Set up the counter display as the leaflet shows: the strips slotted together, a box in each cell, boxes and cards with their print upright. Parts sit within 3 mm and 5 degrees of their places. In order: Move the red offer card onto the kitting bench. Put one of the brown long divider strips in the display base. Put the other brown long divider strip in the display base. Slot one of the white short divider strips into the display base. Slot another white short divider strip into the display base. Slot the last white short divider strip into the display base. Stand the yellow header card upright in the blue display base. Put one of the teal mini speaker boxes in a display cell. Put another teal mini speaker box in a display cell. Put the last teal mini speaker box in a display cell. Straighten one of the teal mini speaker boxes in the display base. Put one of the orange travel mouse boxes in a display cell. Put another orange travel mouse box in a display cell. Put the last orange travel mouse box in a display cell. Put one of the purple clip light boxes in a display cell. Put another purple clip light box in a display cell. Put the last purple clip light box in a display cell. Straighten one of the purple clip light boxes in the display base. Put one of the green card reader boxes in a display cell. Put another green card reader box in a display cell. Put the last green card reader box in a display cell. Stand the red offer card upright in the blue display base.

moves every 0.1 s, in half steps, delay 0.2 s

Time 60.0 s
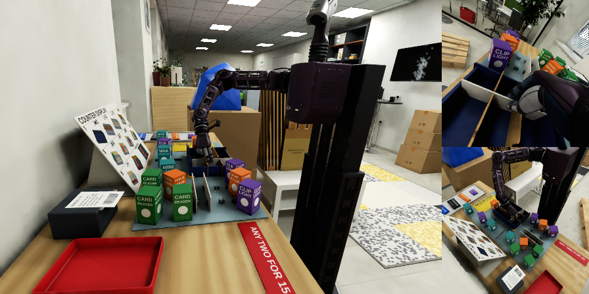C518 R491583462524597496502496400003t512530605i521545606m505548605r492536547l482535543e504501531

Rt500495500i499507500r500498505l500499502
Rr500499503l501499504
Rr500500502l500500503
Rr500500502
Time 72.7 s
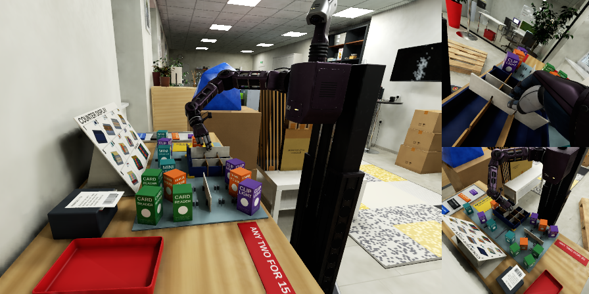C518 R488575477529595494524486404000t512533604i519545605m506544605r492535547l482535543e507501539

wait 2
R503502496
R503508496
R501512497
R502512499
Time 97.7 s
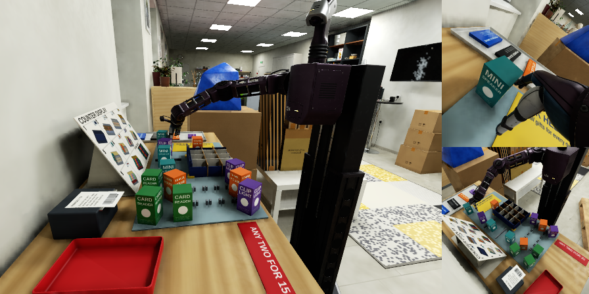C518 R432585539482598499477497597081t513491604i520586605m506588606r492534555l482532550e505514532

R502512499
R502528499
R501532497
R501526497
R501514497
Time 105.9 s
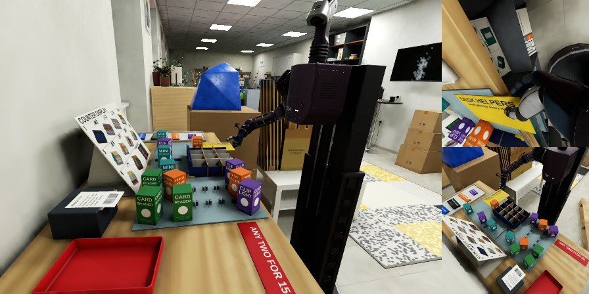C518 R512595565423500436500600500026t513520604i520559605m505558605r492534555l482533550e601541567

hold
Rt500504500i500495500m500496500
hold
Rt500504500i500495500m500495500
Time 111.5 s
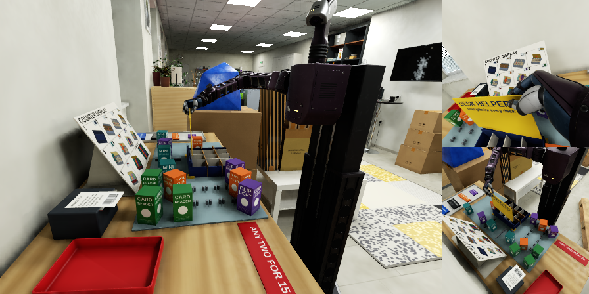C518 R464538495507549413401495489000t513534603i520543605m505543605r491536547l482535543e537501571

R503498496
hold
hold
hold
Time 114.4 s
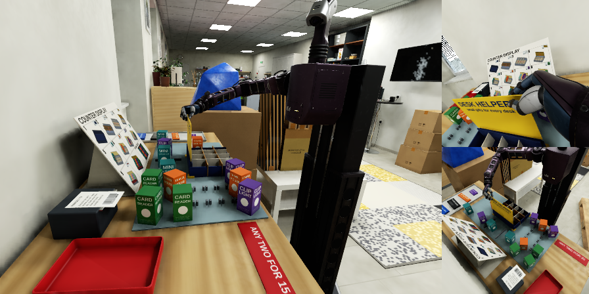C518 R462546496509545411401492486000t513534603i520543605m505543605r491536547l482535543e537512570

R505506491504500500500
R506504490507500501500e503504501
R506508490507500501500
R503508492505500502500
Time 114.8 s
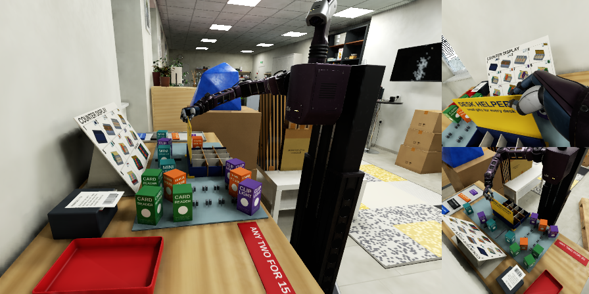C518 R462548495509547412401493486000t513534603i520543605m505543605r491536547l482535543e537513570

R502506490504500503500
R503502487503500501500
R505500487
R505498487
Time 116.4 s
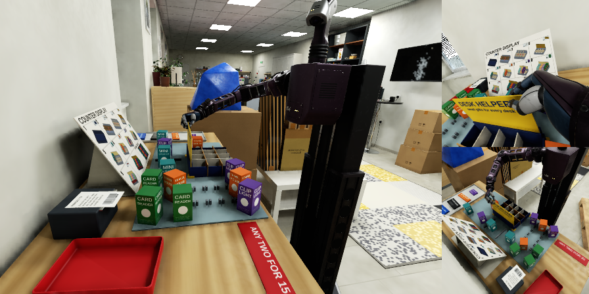C518 R463555494509547412401492486000t513534603i520543605m505543605r491536547l482535543e537520569

R500510500
R502510499
R502512499e505518497
R502510499497500499500
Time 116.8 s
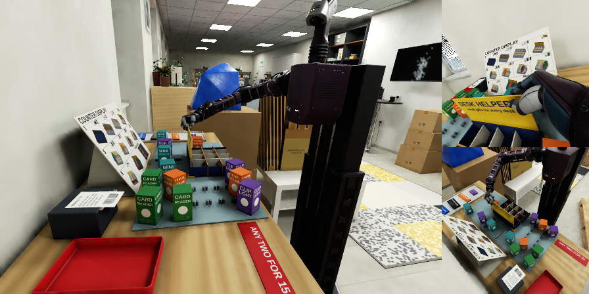C518 R463557495509546411401493486000t513534603i520543605m505543605r491536547l482535543e537521568

R502512499
R502508499
hold
hold
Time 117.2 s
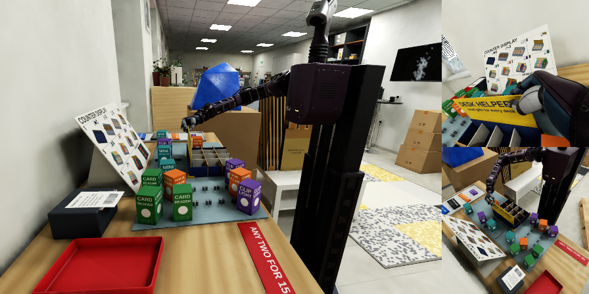C518 R463560495509544411401493486000t513534603i520543605m505543605r491536547l482535543e538525567

hold
hold
R500498496
hold
hold
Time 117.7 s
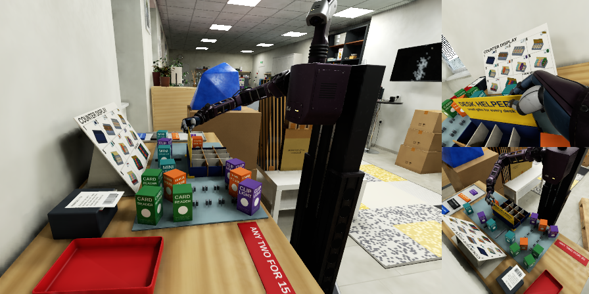C518 R463560495509544411401493486000t513534603i520543605m505543605r491536547l482535543e538525567

R503500496
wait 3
Rt502526487i496486493m499487493
Rt500509497i499495498m499495498e504508500
Rt500499500i500501500m500501500
Rt500497500i500503500m501503500
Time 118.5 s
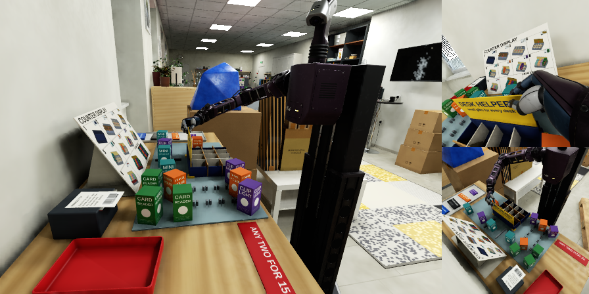C518 R463560494509545411401493486000t512533604i520543605m504543605r491536547l482535543e538525567

Rt500496500i500505500m501505500
Rt500490500i501513500m501512500r500499504l500500502
Rt500493500i500510500m500510500r500499503l500499503
Rm500506500r500498505l501498505
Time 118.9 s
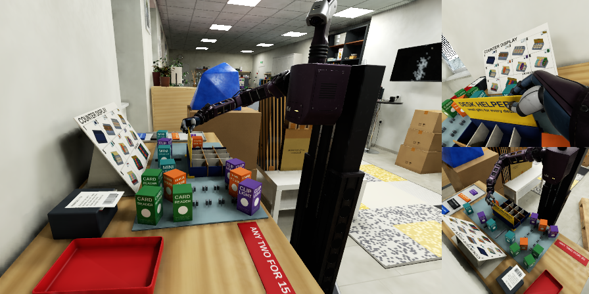C518 R463560494509544411401493486010t512527604i520550605m505550605r491536548l482535543e538526567

Ri499501500r500500503l500499503
Rr500501503l500500503
Rr500500502l500500502
Rr500500502
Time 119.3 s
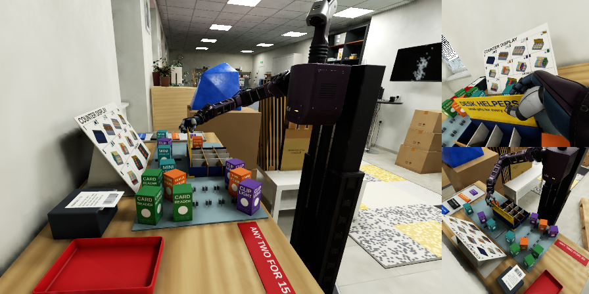C518 R463560494509544411401493486020t512523604i520556605m505556605r491535552l482533547e538526567

Rl501500501
R501498497r500499501l501500501e506510499
R502494499
R502476499r500499501
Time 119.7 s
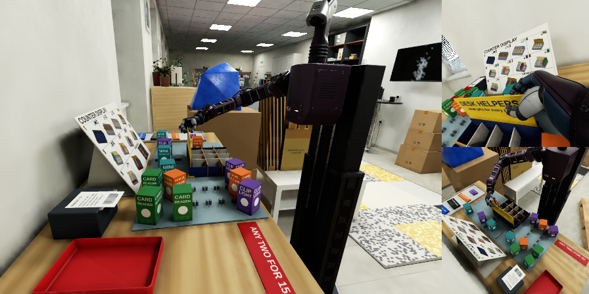C518 R463560494509544411401493486020t512523604i520556605m505556605r491535554l482533549e538526567

R502458499
R501452497
R501458497
R501474497
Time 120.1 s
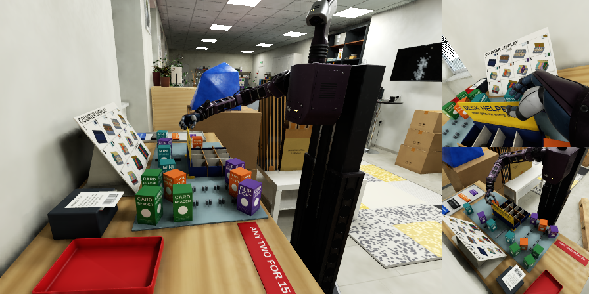C518 R463552495509545411401493486020t512523604i520556605m505556605r491534555l482533550e539523569

hold
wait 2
Rt500499501i500502501
Rt500492502i499510502m499494497
Rt500481502i497521501m499484481
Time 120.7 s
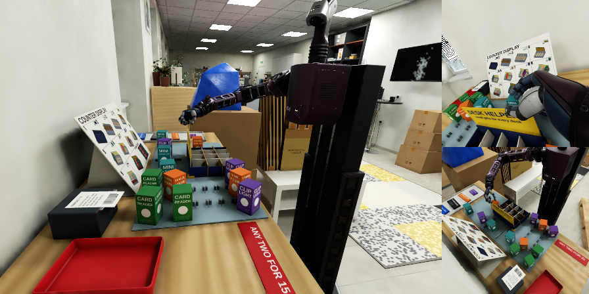C518 R463550495509544411401493486020t512523604i520556605m505556605r491534555l482533550e539521569

Rt500473499i495527498m499483468
Rt500475497i495522496m501489468
Ri496512497m501497478
hold
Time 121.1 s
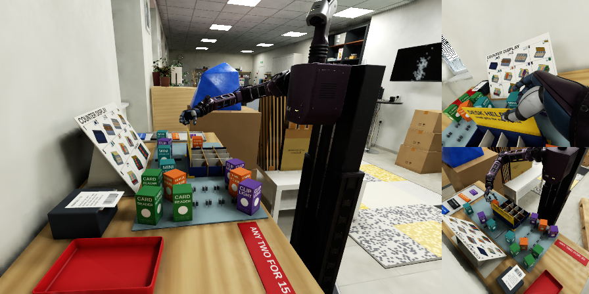C518 R463550495509544411401493486051t512497605i515584605m505537574r491534555l482533550e539521569

hold
Rm500500498
hold
R498500501504500500500
R491502509512502501500
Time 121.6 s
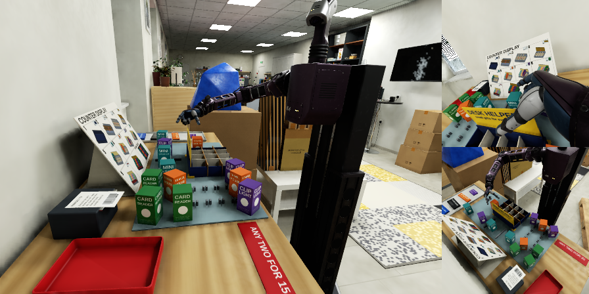C518 R463550495509544411401493486061t512489603i513589604m505537563r491534555l482533550e539521569

R482506518521502501500t501501501i500499501
R473508527530504501500
R467508532537504502500t500502501i499498501
R464508536540504500500i500499500
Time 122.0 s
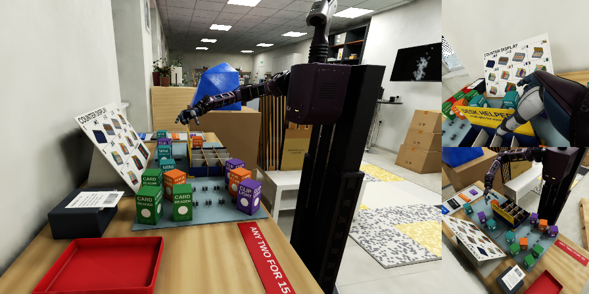C518 R460552498508554416401494487060t513490603i513589604m505537562r491534555l482533550e536517569

R465510533540504500500t500504501i500497501
R464510536538504501500t500501500i500499500
R464510536539504503500t500502500i500499500
R464512536541504502500
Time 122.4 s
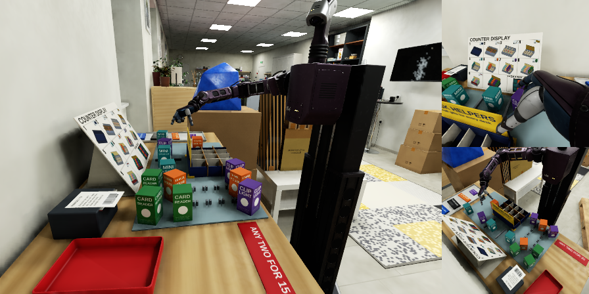C518 R452555506505575434401496488055t513493604i513585605m505537562r491534555l482533550e532513566

R465512533540506500500t500504501i500499500
R465512533538506501500t500510502i500494501m500500498r500500499l500500499
R464512531538504501500t500505501i500501500m500500499r501500500l500499500
R465512533540504500500t500514501i500492501m500500499r500500499l500500499
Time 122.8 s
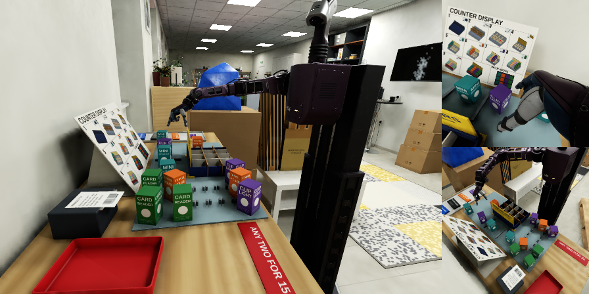C518 R444558515503591458400499491049t513496605i513579607m505537562r491534555l482533550e526511562

R465512533541504502500t500497500i500506499m500500501r500500501l500500501
R465512533539504503500t500510500i500492500m500500499r500500499l500501499
R465514533539504503500t500493498i500506498m500500501r500500501l500500501
R465514533541504502500t500494499i500504499
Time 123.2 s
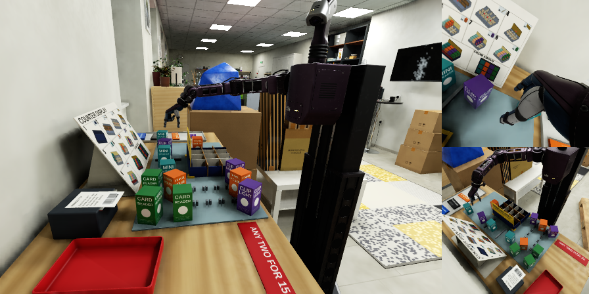C518 R436561523501599485400500493041t513503606i513577607m505537562r492534555l482533550e520510556

R466514530540504500500t500505500i500495500m500500499r500500499l500500499
R466516530540504500500t500498499i500501499m500500501r499500500l501500500e466496454
R466516530538504501500t500507500i500494500m500500499r500500499l500500499
R467514532537504502500t500495499i500505499m500500501r500500501l500500501
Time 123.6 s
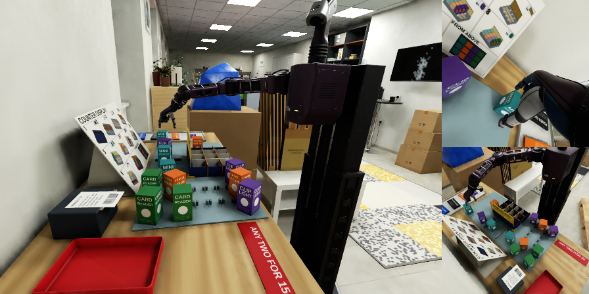C518 R428564531500599513400501497038t513505606i513574607m505537561r492534555l482533549e513510548

R475512526530502503500t500506500i500494500m500500499r500500499l500500499
R482510518523502502500t500497499i500503499m500500501r500500501l500500501
R491506509514502502500t500507500i500493500m500500499r500500499l500500499
R498502501507500501500t500495499i500505499m500500501r500500501l500500501
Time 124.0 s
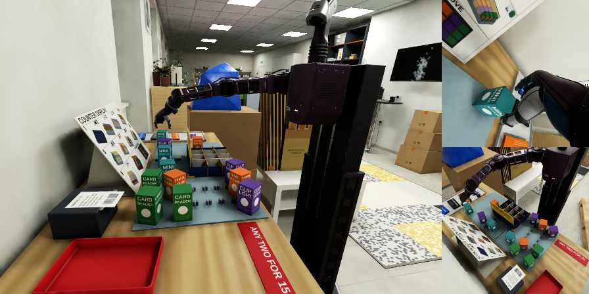C518 R421567538500593536400500499036t513506605i513573606m505537561r492534555l482533549e508511539

hold
hold
hold
Rt500499500
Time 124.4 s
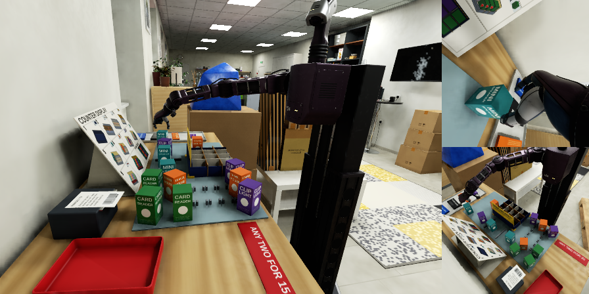C518 R420568539500591541400500499041t513503604i513576605m505536562r492534555l482533550e507512537

R504498498
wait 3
R504514498500498500500
R504528498500496500500
R504532498500496500500
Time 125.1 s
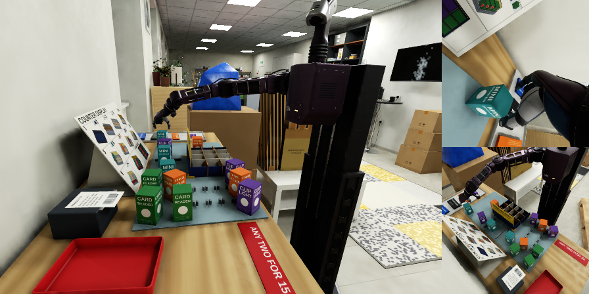C518 R420569539499591541400500499043t513501604i513577605m505537562r492534556l482533550e507512537

R504526498
R503514496
hold
hold
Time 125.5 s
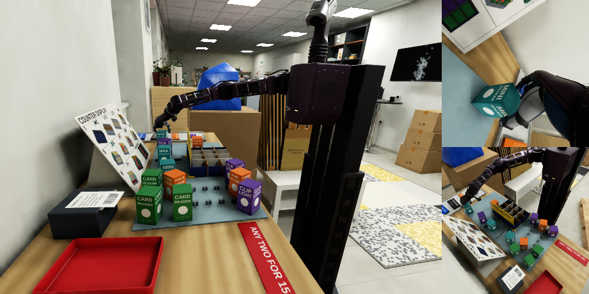C518 R420574539499591541400500497043t513501604i513577605m505537562r492534556l482533550e507515536

Rt500505500i500494500
hold
Rt500505500i500494500
Rt500504500i500494500
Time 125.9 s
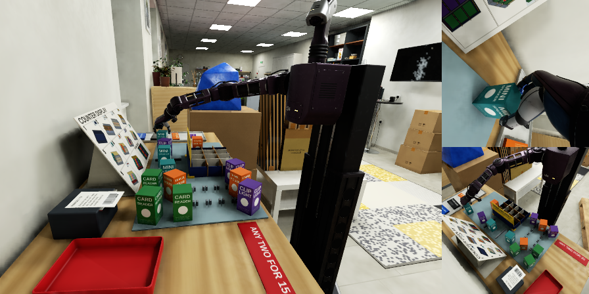C518 R420575539499591541400500497038t513504604i513573605m505537562r492534556l482533550e507516536

Rt500504500i500494500
Rt500504500i500499500
Rt500503500i500496500
Rt501508500i501490500m500500498r500500498l501500498
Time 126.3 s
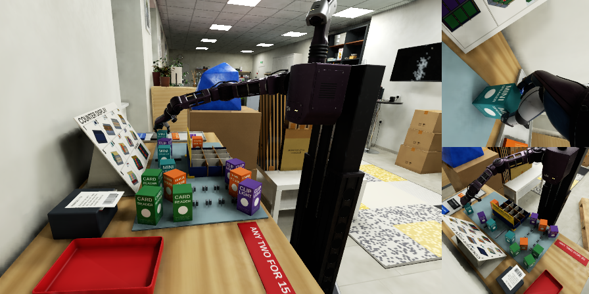C518 R420575539499591541400500497033t513508604i513570605m505537562r492534556l482533550e507516536

Rt501513499i501484498m500500497
Rt501515499r500500497
Rt501516498i502483497m500500497l501500498
Rt501517498i502484498r500500498
Rm500500497r500500498l500500498
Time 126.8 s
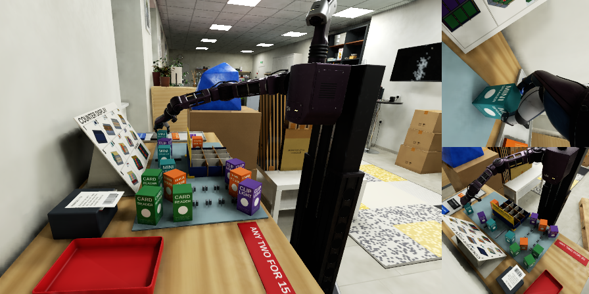C518 R420575539499591541400500497031t513508604i513567605m505537558r492534553l483533547e507515536

Rr500500498l500500498
hold
R504494498m500500498r500500498l500500498
R507476492500496500500
R513456485500492500500
R527440464500480500500m500501498r500501498l500501499
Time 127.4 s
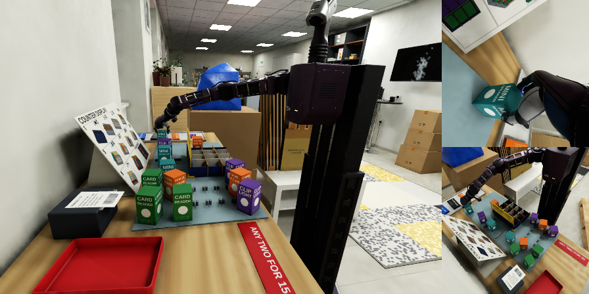C518 R420573539499591541400500496031t513509604i513568605m505537555r492533549l482533544e508515537

R542436444500470500500
R551432431500462500500e528460553
R551434428500460500500e526462543
R553434427499460498500
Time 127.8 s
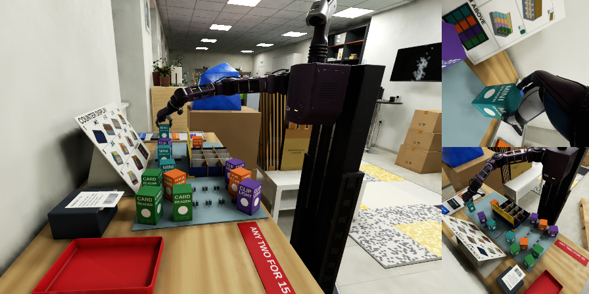C518 R427560529490591540403500477031t513509604i513568605m505538553r492534548l482534543e513507548

R551434428499460498500r500501499l500501499
R553436427499460498500
R553440427499460498500
R552444430499460498500
